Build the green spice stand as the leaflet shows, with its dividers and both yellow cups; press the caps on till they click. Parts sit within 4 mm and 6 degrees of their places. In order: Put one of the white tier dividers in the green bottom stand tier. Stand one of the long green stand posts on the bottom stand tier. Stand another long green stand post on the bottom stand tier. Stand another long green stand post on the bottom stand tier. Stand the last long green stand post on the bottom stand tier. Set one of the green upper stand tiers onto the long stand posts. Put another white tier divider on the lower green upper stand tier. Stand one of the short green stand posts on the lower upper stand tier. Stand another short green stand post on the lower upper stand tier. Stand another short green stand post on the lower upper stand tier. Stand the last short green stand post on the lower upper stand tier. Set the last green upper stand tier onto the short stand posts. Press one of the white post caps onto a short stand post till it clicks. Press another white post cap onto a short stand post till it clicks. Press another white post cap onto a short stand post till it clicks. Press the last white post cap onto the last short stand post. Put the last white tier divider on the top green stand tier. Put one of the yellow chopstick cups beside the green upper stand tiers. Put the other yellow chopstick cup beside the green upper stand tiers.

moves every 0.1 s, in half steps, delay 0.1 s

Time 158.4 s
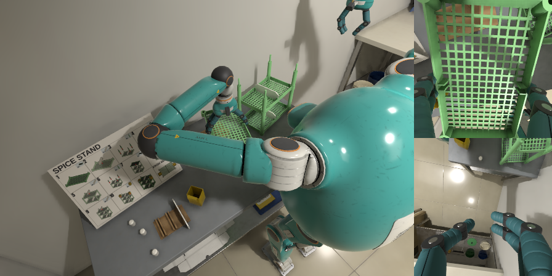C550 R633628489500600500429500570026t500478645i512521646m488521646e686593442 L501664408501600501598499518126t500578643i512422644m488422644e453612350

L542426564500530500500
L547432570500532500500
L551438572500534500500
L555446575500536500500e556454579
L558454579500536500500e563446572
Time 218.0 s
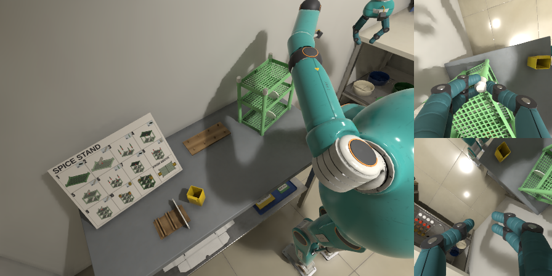C550 R640628468500600500404500527028t500477645i512522646m488522647e707592446 L581653478500600510526510404006t500512644i512488645m488488646e560603401

Lt500501500i500499500m500499500
Lt500502500i500497500m500497500
L500498500t500502500i500496500m500496500
L500496500t500499500i500500499m500500499
Lt500506500i500494500m500494500
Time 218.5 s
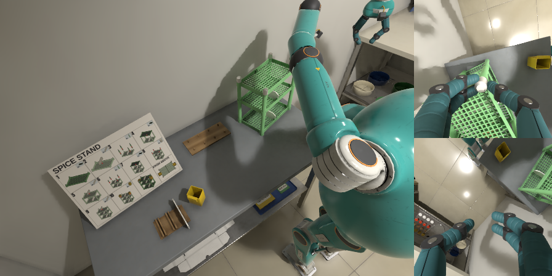C550 R640628469500600500404500527028t500477645i512522646m488522647e707592446 L581653478500600510526509404014t500515644i512485646m488484646e561603401

Lt500507501
Lt500508501i500494501
Lt500504501
hold
Lm500499500
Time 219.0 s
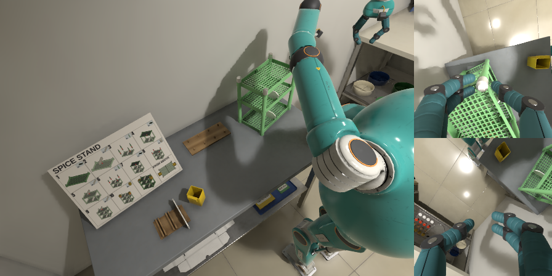C550 R640628469500600500404500527028t500477645i512522646m488522647e707592446 L581653478500600510526509404027t500523645i512479646m488479646e561603401

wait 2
L500486502
L500470498t500496500i500503500m500503500
L496460482500498500500t500496499m500502500
L487460465500494500500t500498500i500502500
R498500500 L479466448500492500500t500493498i500505499m500504499
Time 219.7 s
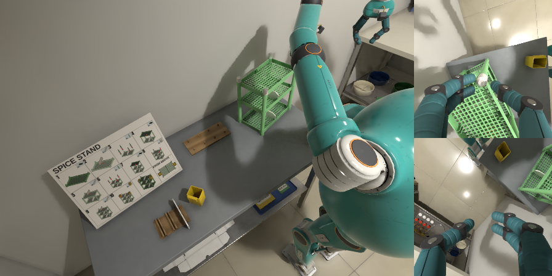C550 R641628469500600500404500527028t500477645i512522646m488522647e707592446 L581646476500600510527510404022t500520645i512481646m488480646e554598400

L476476434500490500500t500484494i500512496m500512496
L471484424498488498500t500499500i500501500m500501500
L468488417498486498500t500506502i500497501
L461490409498484498500e407482450
L457492406498482498500i500497501m500498501e410482444
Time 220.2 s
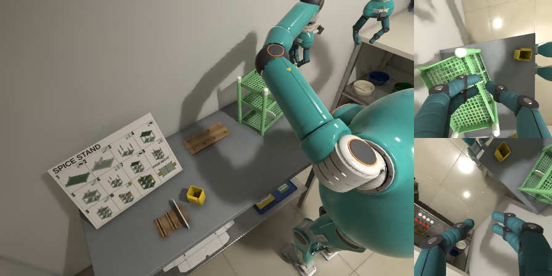C550 R640628469500600500404500527028t500477645i512522646m488522647e707592446 L574641459499599510536510407013t500515644i512485645m488484645e531594393

L453496404496480496500
L449504404496480496500
L447504407498478498500
L445508409498478498500
L443510411496478496500
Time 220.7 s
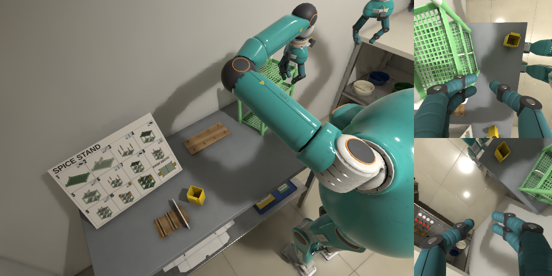C550 R640628469500600500404500527028t500477645i512522646m488522647e707592446 L561640433499600510553509415020t500519645i512482646m488482646e508591375

L442512413496476496500
L438516417496474498500e445502411
L434520418496474498500e453502404
L434524420498474498500e458506399
L432526422498474498500
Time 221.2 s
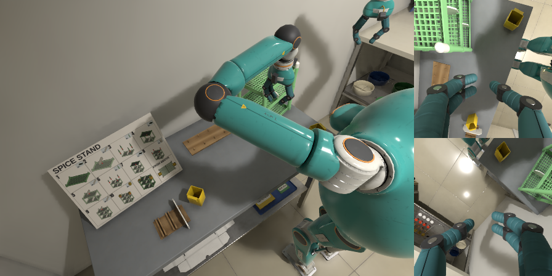C550 R640628469500600500404500527028t500477645i512522646m488522647e707592446 L542645407500600508573506432020t500519645i512482646m488482646e489593346

L429528426496474498500
L427530429498472498500
L427532430498472498500
L427534432498472498500
L426536437498470498500
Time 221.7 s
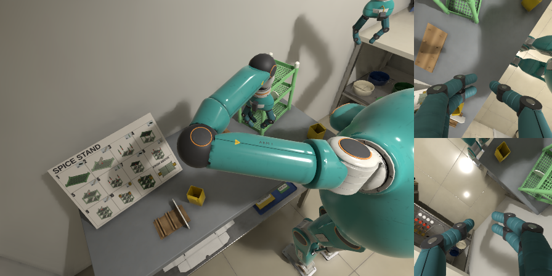C550 R640628469500600500404500527028t500477645i512522646m488522647e707592446 L522653387500600507588503453020t500519645i512482646m488482646e484596315

L424538439498470498500
L422540441498470498500
L420542443498470500500
L421542445498468500500
L421542447498468498500
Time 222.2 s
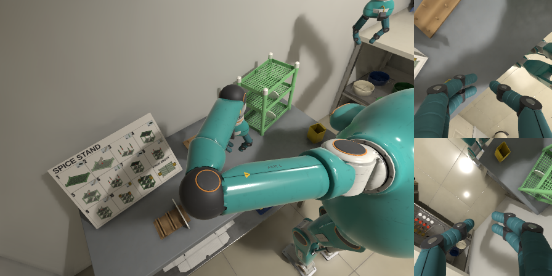C550 R640628469500600500404500527028t500477645i512522646m488522647e707592446 L500664371500600505598501480020t500519645i512482646m488482646e489596293

L421544447498468498500
L419546449498468500500
L419546451498466500500
L419546449498466500500
L419546449498466500500
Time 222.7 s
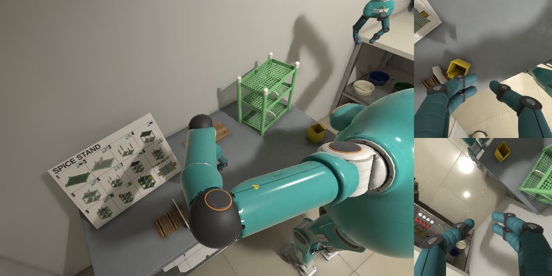C550 R640628469500600500404500527028t500477645i512522646m488522647e707592446 L478677356501600503599499512020t500519645i512482646m488482646e493595285

L421548449498466500500
L423548447498466500500
L425548447500466500500
L431550446500468500500
L443552449498472500500
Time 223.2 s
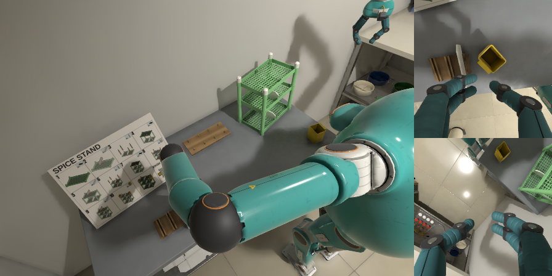C550 R640628469500600500404500527028t500477645i512522646m488522647e707592446 L456690342501600502590498543020t500519645i512482646m488482646e492598285

L462544463498480502500
L482534480498490502500
L495518492
hold
hold
